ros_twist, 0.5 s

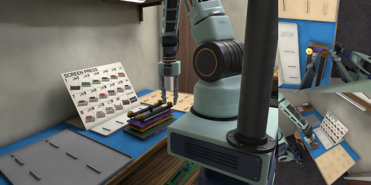R 329 -250 119, 0 0 -100, -95 -32 0, 37. Base. Camera -140 562 430, 60 -75 -28, -79 -62 -5

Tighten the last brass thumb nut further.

twist: {linear: {x: 0.002, y: 0.000, z: -0.002}, angular: {x: 0.00, y: 0.00, z: 0.10}}
gripper: {position: 0.000}
cmd_vel: {linear: {x: 0.000, y: 0.000}, angular: {z: 0.000}}
